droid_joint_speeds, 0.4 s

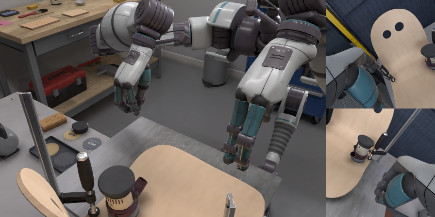R joints 121 49 -59 120 -113 103 -117, 697 -177 334, -3 -1 -100, 100 -5 -3, 0, tips 21 51 153, 31 66 155, 6 67 154. L joints 119 32 -38 99 55 -115 41, 789 178 461, 0 0 -100, -100 0 0, 119, tips 21 14 152, 30 -130 154, 6 -130 154. Torso joints 286. Camera 1217 296 794, -67 -49 -55, -58 81 -1

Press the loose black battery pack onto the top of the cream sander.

[-0.08, 0.16, 0.12, -0.01, 0.13, -0.03, 0.23, 0.62, -0.001, -0.102, 0.008, 0.003, 0.091, 0.009, -0.003, 0.078, 0.008, 0.00, 0.00, 0.00, 0.00, 0.00, 0.00, 0.00, 0.00, 0.000, 0.000, 0.000, 0.000, 0.000, 0.000, 0.000, 0.000, 0.000, 0.000]
